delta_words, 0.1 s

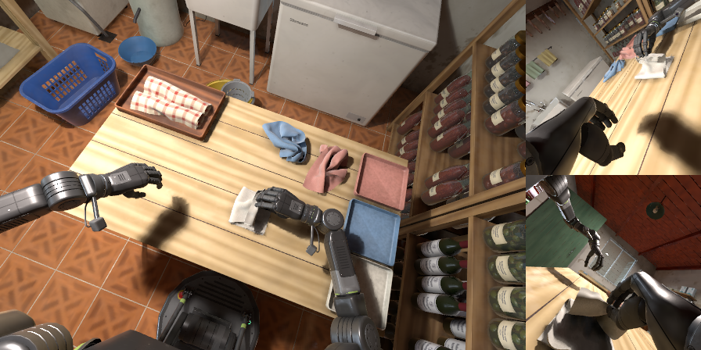R 69 789 220, -74 62 26, -58 -79 21, 0, tips 16 43 122, 21 58 125, 4 59 125, -12 55 122, -28 57 109. L -270 746 248, 14 98 11, -81 17 -56, 36, tips 15 -21 124, 21 -72 125, 4 -73 125, -12 -73 121, -27 -75 109. Base. Camera 858, 9 92 38, 100 -9 0

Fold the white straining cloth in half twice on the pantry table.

R right 0 open 31t499478502i500514500m500513500r500517500l500516500 L right 0 open 1t500500500l500500500 B500500500
